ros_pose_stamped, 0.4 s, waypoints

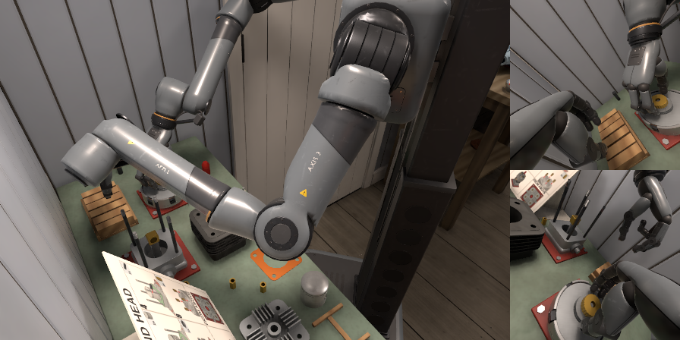R 542 140 76, 0 0 -100, 36 93 0, 44, tips 16 16 124, 26 77 125, 6 77 125, -13 40 66. L 600 280 159, 13 -11 -99, -75 65 -17, 30, tips 17 -24 123, 26 -70 125, 6 -70 124, -13 -40 67. Base. Camera 103 783 743, 20 -72 -66, -97 -25 -2
right_pose: {position: {x: 0.5418, y: 0.1398, z: 0.0765}, orientation: {x: 0.183, y: 0.983, z: 0.001, w: 0.002}}
right_gripper: {position: 0.0444}
right_thumb: {thumb_x: 0.0163, thumb_y: 0.0162, thumb_z: 0.1238}
right_index: {index_x: 0.0263, index_y: 0.0770, index_z: 0.1247}
right_middle: {middle_x: 0.0056, middle_y: 0.0771, middle_z: 0.1248}
right_ring: {ring_x: -0.0131, ring_y: 0.0404, ring_z: 0.0663}
left_pose: {position: {x: 0.6002, y: 0.2799, z: 0.1590}, orientation: {x: -0.414, y: 0.906, z: -0.077, w: 0.035}}
left_gripper: {position: 0.0298}
left_thumb: {thumb_x: 0.0165, thumb_y: -0.0238, thumb_z: 0.1232}
left_index: {index_x: 0.0256, index_y: -0.0702, index_z: 0.1247}
left_middle: {middle_x: 0.0056, middle_y: -0.0700, middle_z: 0.1244}
left_ring: {ring_x: -0.0131, ring_y: -0.0398, ring_z: 0.0666}
base: {forward: 0.0000, left: 0.0000, turn_left: 0.000}

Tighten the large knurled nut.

right_pose: {position: {x: 0.5423, y: 0.1398, z: 0.0765}, orientation: {x: 0.184, y: 0.983, z: 0.000, w: 0.002}}
right_gripper: {position: 0.0338}
right_thumb: {thumb_x: 0.0163, thumb_y: 0.0222, thumb_z: 0.1238}
right_index: {index_x: 0.0263, index_y: 0.0720, index_z: 0.1247}
right_middle: {middle_x: 0.0056, middle_y: 0.0719, middle_z: 0.1248}
right_ring: {ring_x: -0.0132, ring_y: 0.0402, ring_z: 0.0663}
left_pose: {position: {x: 0.6003, y: 0.2798, z: 0.1591}, orientation: {x: -0.414, y: 0.906, z: -0.077, w: 0.035}}
left_gripper: {position: 0.0299}
left_thumb: {thumb_x: 0.0166, thumb_y: -0.0237, thumb_z: 0.1232}
left_index: {index_x: 0.0254, index_y: -0.0703, index_z: 0.1247}
left_ring: {ring_x: -0.0136, ring_y: -0.0397, ring_z: 0.0667}
